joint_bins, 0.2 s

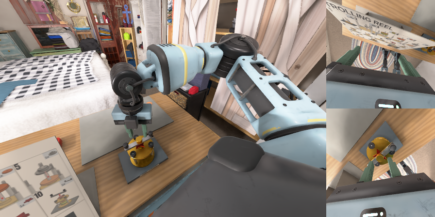R joints 139 36 -103 115 -74 83 111, 438 -135 175, 1 0 -100, -58 -81 -1, 40. L joints 5 138 41 104 134 -87 40, 436 283 338, 0 0 -100, 0 -100 0, 110. Torso joints 400. Base. Head -38 39. Camera 184 -53 496, 61 -48 -63, -62 -79 0

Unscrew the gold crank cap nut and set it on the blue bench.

128 128 128 128 127 128 131 93 128 128 128 128 128 128 128 255 128 128 128 128 128 128
